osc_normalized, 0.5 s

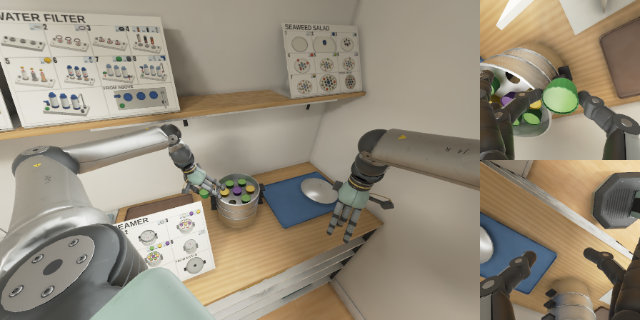R 618 -33 281, 0 0 -100, -100 -5 0, 62, tips 0 -41 145, 23 100 132, 0 39 146, -23 100 132. L 445 484 224, 20 -14 -97, -35 92 -20, 42, tips 0 31 144, 23 -87 141, 0 -29 146, -23 -87 140. Base. Head 36 35. Camera 127 54 770, 66 47 -58, 58 -81 0

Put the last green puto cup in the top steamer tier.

[0.000, 0.000, 0.000, 0.000, 0.000, 0.000, 0.02, 0.000, 0.000, 0.000, 0.000, 0.000, 0.000, 0.000, 0.000, 0.000, 0.000, 0.000, 0.000, 0.202, -0.269, 0.074, -0.012, -0.004, -0.035, 0.56, 0.000, 0.000, 0.000, 0.000, 0.000, 0.000, 0.000, 0.000, 0.000, 0.000, 0.000, 0.000, 0.000, 0.000, 0.000, 0.000, 0.000]
